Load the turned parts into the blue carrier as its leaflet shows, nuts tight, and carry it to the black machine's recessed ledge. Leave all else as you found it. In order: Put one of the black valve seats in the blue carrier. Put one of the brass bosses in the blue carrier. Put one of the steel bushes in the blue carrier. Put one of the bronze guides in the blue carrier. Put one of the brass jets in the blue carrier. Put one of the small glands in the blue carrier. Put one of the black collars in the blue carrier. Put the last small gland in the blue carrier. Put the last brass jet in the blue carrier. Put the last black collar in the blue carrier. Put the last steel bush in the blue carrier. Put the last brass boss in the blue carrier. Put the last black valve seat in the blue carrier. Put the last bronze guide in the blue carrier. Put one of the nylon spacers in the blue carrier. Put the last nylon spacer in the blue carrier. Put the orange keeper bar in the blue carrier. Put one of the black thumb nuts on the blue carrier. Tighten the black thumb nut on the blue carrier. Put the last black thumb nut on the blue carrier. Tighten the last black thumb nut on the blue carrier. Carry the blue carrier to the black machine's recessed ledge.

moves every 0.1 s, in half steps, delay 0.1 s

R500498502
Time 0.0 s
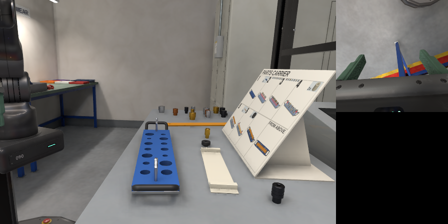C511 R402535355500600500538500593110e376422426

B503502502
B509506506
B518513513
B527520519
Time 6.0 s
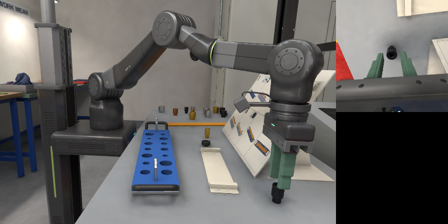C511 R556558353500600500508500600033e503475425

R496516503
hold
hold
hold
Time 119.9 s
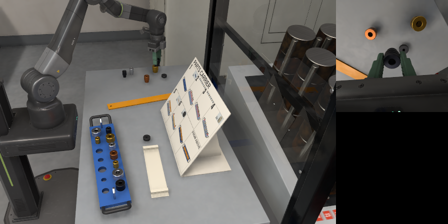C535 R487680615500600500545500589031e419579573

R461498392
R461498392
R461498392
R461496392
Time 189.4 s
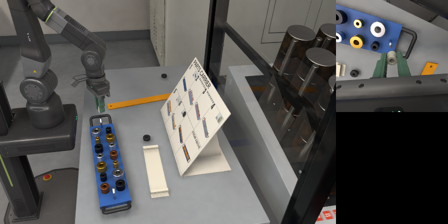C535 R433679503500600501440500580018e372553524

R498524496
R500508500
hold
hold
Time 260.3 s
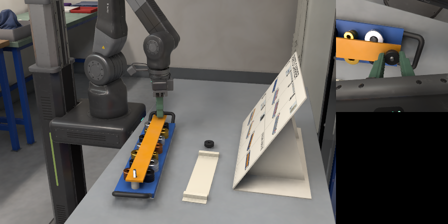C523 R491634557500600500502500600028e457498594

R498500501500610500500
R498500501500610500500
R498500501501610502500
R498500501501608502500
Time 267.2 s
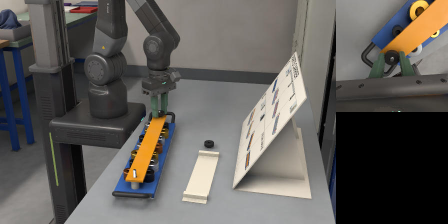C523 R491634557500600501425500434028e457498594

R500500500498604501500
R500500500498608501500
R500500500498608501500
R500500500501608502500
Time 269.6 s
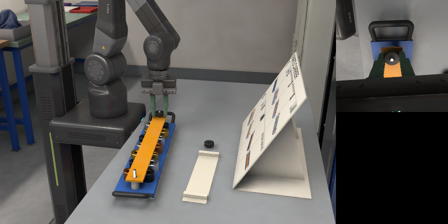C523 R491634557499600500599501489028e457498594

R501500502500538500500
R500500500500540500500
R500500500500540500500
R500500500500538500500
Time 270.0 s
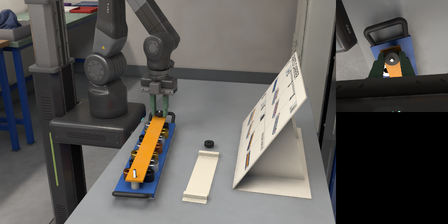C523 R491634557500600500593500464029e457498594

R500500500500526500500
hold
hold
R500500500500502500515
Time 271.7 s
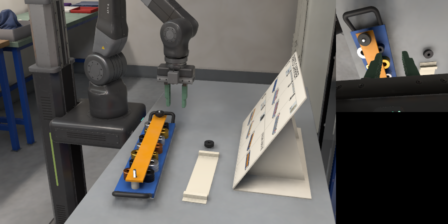C523 R507622545500600501598500479040e460499592

R569502447499464498500
R569510447499464498500
R562522452500464500500
R549542462500468500500
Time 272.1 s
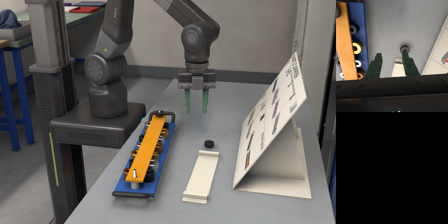C523 R522623533500600500600500506040e473503583

R531556475499472498500
R514554487499484498500
R505540496
R500520500
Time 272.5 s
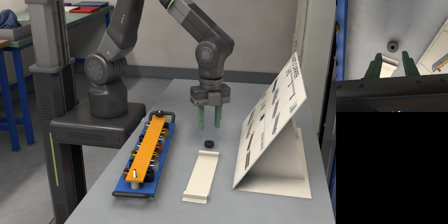C523 R530633527499600501597500526040e485510575

R499506503
hold
hold
hold
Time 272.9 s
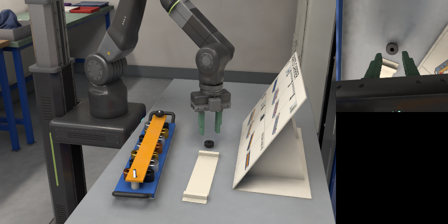C523 R530636527500600500597500526040e487511574

hold
R496496501
hold
hold
R499498503
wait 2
R499514503500498500500
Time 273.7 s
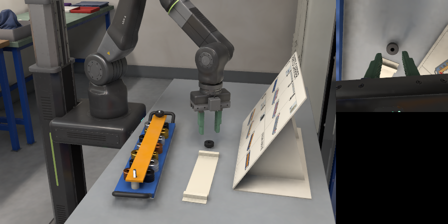C523 R530636527500600500597500526040e486510574

R499530504
R499540503
R499540503
R499534503
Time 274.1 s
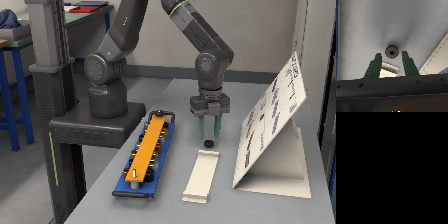C523 R530641527500600500596500527040e490513572

R499524503
R498510501
R498502501
hold
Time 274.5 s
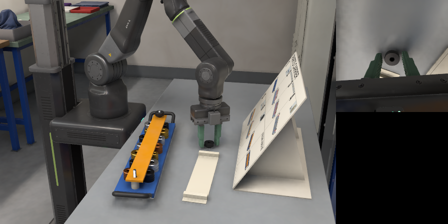C523 R530647527500600500596500527040e493515570

hold
R499498503499500498460
hold
R498498501
hold
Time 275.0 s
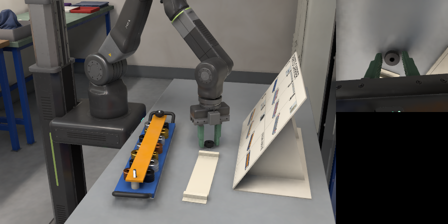C523 R530647527500600500596500527040e493515570

hold
hold
R499484503
R499460503
R498432501
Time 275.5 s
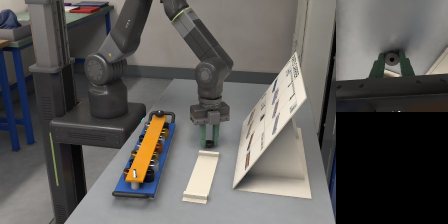C523 R530646527500600500596500527028e492515571

R498410501500498500500
R490402491501490502500
R476406474501476502500
R459428455500466500500
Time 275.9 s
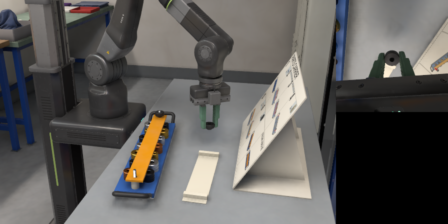C523 R529629526500600500595500530028e482508576

R445458436500464500500
R436482423498462501500
R433494419498462501500
R433498419498464501500
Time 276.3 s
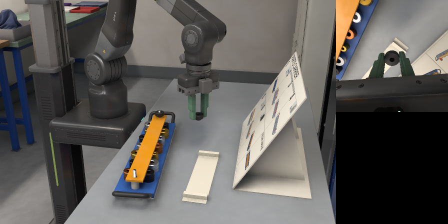C523 R518618513500600500584500554028e474505574

R433500419500464500500
R433500419500462500500
R433500419498462501500
R433498421498462501500
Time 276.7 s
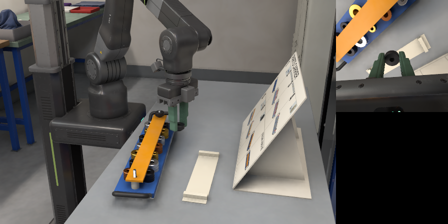C523 R504618495501600501566499575028e471508565

R433498421498462501500
R433498419498464501500
R433500419498464501500
R438508428498464501500
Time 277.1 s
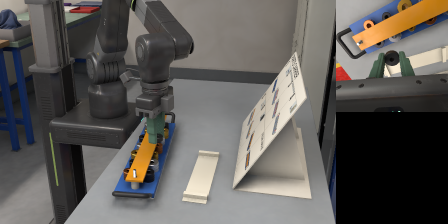C523 R490618477501600500543499590028e467512554

R448524441498468501500
R463536460500476500500
R480538479500486500500
R494528494
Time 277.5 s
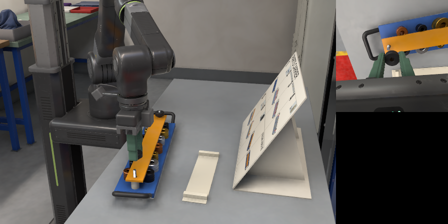C523 R479623464501600501521499598028e465517543

R501512502
R501502502498500501500
hold
R499498503
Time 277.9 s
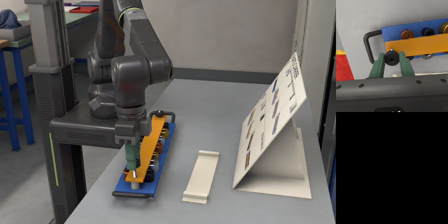C523 R478627463500600500518500598028e465519541

R499500503
R499502503
R499504503
R499506503
R499508503
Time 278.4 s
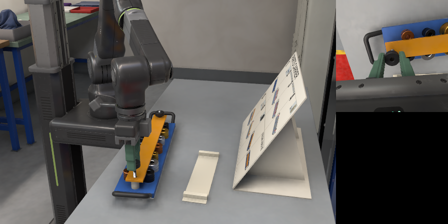C523 R478628463500600500518500598028e465519541

R499508503
R499506503
R499506503
R499506503
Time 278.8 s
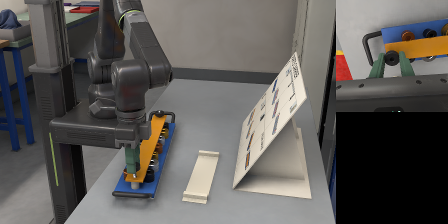C523 R478629463500600500519500598028e466520540

R499508503
R499508503
R499508503
R499506503
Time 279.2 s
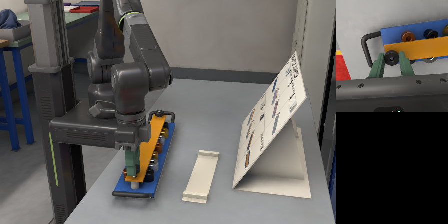C523 R478632463500600500519500598028e466520539

R499506503
R499506503
R499498503
hold
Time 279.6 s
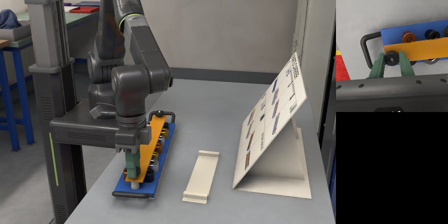C523 R478633463500600500519500598028e466521539

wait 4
R499498503500542500500
R499498503500586500500
R498498501500602500500
R498498501500604500500
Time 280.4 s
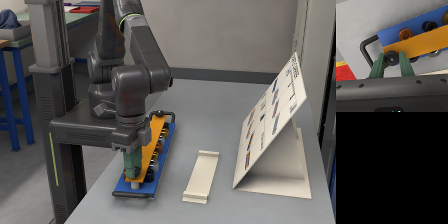C523 R478633463500600500548500588028e466521539

R498498501500604500500
R498498501500604500500
R498498501500604500500
R497498499500604500500
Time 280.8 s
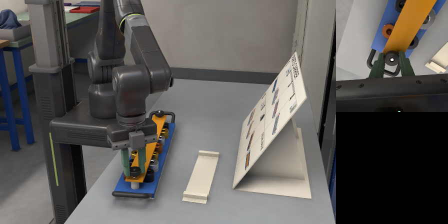C523 R478633463500600500595500530028e466521539

R496498499500604500500
R496498499500604500500
R496498499500604500500
R496498499500604500500
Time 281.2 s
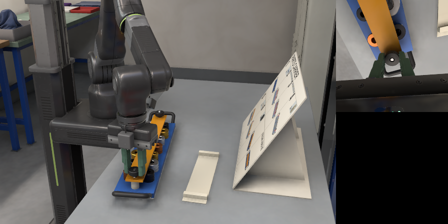C523 R478633463500600500589500455028e466521539

R494498500500604500500
R494498500500604500500
R494498500500604500500
R492498501500602500500
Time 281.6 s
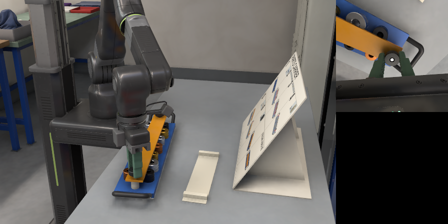C523 R479633463501600500532500405028e466521539

R492498503501602502500
R492498503501604502500
R492498503501604502500
R493498504501598502500
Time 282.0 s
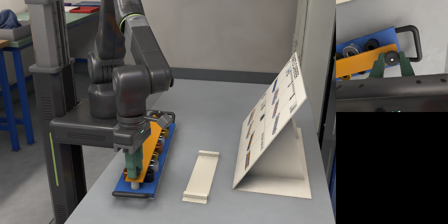C523 R479633463501600499457500410028e466521539

R493498504501562502500
hold
hold
hold
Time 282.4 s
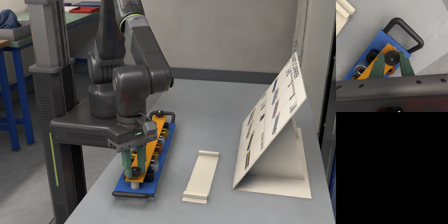C523 R478633463501600499421500439028e466521539

R499498503500500500500
hold
hold
hold
R499498503500500500500
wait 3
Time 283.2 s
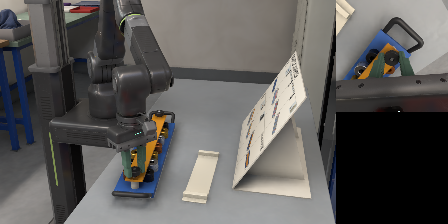C523 R478633463500600499421500439028e466521539

R499498503500500500515
R499498503500500500510
hold
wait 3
R501498502500488500500
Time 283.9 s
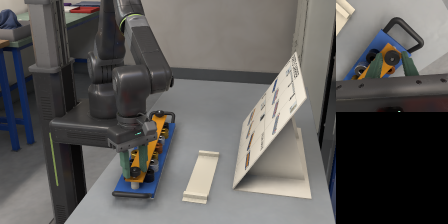C523 R478633463500600499421500439038e466521539

R497498503500448500500
R495500504501412502500
R495498504501394502500
R499498503500390500500
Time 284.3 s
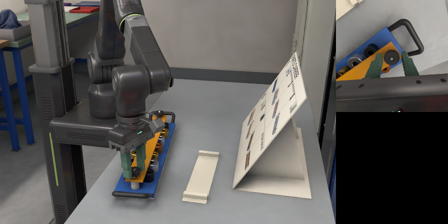C523 R478633463500600500446500416038e466521539

R499498503500392500500
R499500503500392500500
R501498502500390500500
R501498502500390500500
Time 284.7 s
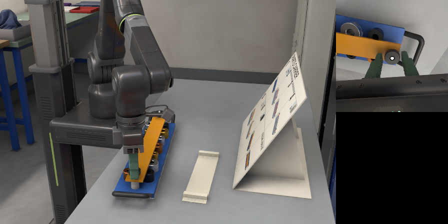C523 R478633463500600500525500403038e466521539

R499498503500392500500
R499498503500392500500
R498498501500390500500
R501498502500390500500
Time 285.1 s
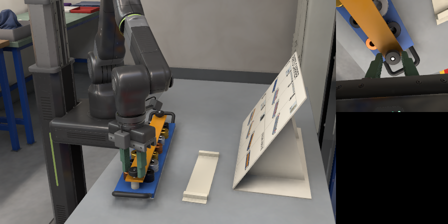C523 R478633463500600500587500451038e466521539

R501500502500392500500
R499498503498392501500
R499498503498390501500
R499498503500390500500
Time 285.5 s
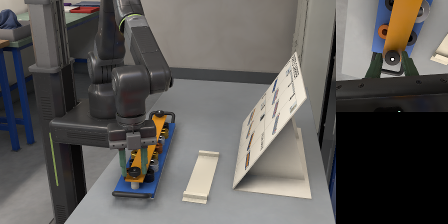C523 R478633463500600499595500530038e466521539

R501500502500392500500
R500500500500392500500
R499498503500390500500
R499498503500390500500
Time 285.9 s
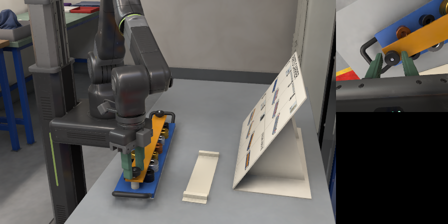C523 R478633463501600500543500590038e466521539

R499498503498392501500
R501498502498392501500
R501498502500390500500
R499498503500390500500
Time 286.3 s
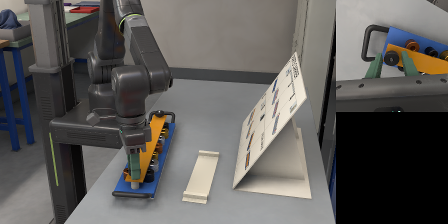C523 R478633463500600500464500593038e466521539

R498498501498392501500
R499498503498392501500
R501498502500390500500
R499498503500402500500
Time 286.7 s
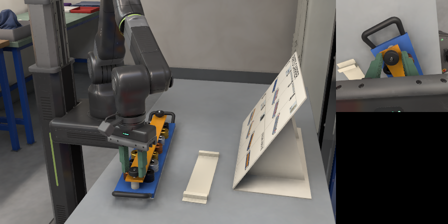C523 R478633463500600500408500538038e466521539

R499498503500442500500
R499498503500480500500
hold
hold
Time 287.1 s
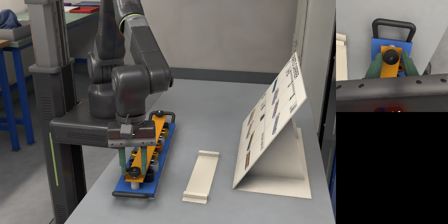C523 R478633463500600500400500492038e466521539

R501498502500500500462
hold
hold
hold
R496500501
